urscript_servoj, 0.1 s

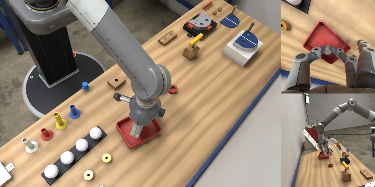R joints 16 47 24 79 -39 69 -125, 708 -13 55, 0 0 -100, -46 89 0, 15, tips 0 -22 175, 30 98 176, 0 16 178, -30 95 177. Torso joints 679. Camera 904 -278 809, -33 40 -86, 66 75 9
servoj([0.2843, 0.8133, 0.4189, 1.3778, -0.6874, 1.2059, -2.1790])
rq_move(230)
set_thumb([0.000, -0.022, 0.175])
set_index([0.030, 0.098, 0.176])
set_middle([0.000, 0.016, 0.178])
set_ring([-0.030, 0.095, 0.177])
set_torso([0.679])

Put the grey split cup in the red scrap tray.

servoj([0.2839, 0.8286, 0.4161, 1.3872, -0.6855, 1.1737, -2.1628])
rq_move(254)
set_thumb([0.000, -0.010, 0.172])
set_index([0.030, 0.097, 0.176])
set_middle([0.000, 0.000, 0.171])
set_ring([-0.030, 0.095, 0.176])
